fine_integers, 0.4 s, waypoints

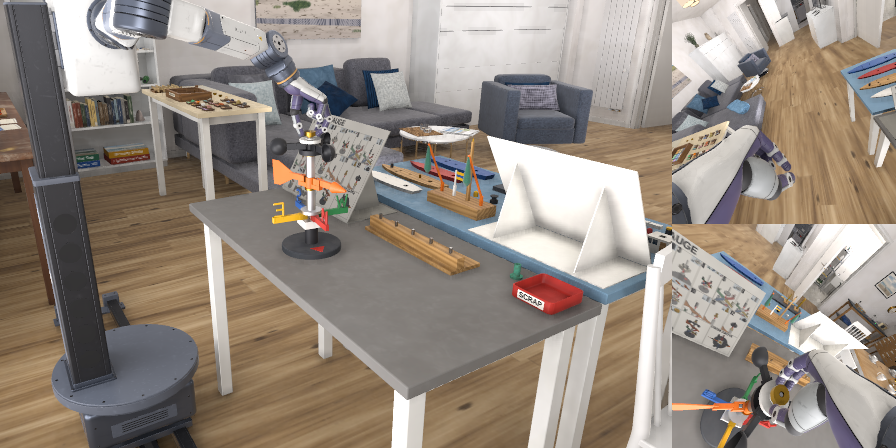R 439 -469 318, -1 0 -100, 98 -18 -1, 26, tips 16 26 124, 24 67 126, 6 67 125, -10 42 56, -22 42 51. L 419 402 513, 5 -13 -99, -94 -35 0, 0, tips 15 -38 125, 16 -56 126, 6 -44 74, -10 -40 66, -22 -39 59. Base. Camera -224 -1683 598, 49 80 -36, 85 -52 0
43945,-46904,31785,-24120,-20063,123,2593,1603,2612,12416,2415,6679,12559,610,6730,12542,-1040,4249,5571,-2189,4164,5063,41857,40195,51270,25077,-17455,1811,0,1513,-3832,12460,1601,-5574,12579,628,-4354,7442,-965,-4042,6619,-2164,-3938,5902,0,0,0

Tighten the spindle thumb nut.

43976,-46936,31750,-17626,-25966,111,3860,1498,2005,12416,2397,7388,12552,616,7371,12544,-1035,4071,6270,-2154,3957,5705,41870,40168,51281,25082,-17456,1803,45,1447,-3856,12444,1578,-5582,12579,628,-4358,7455,-973,-4084,6555,-2129,-3926,5925,0,-16,4
